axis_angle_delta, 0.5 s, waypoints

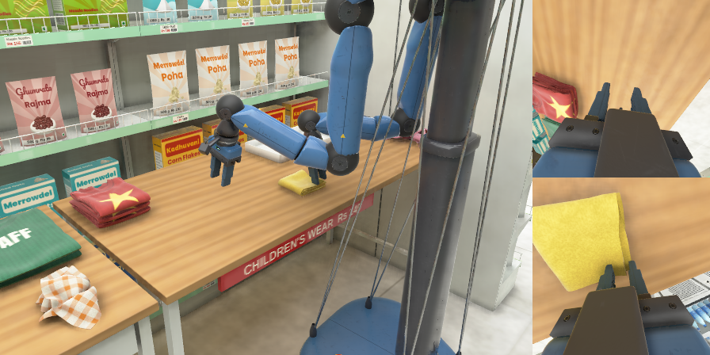R 311 -15 836, -3 -25 -97, -11 -96 26, 28. L 389 371 943, 26 -1 -97, -96 5 -26, 40. Base. Camera -518 1152 1454, 62 -67 -40, -74 -68 -1

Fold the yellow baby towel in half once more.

right position: 0.0 0.4 -1.0; rotation: -0.99 0.13 -0.02 2.5; gripper: 1.8
left position: 0.0 0.0 0.0; rotation: -0.26 -0.96 -0.08 0.1
base: 0.0 0.0 0.0
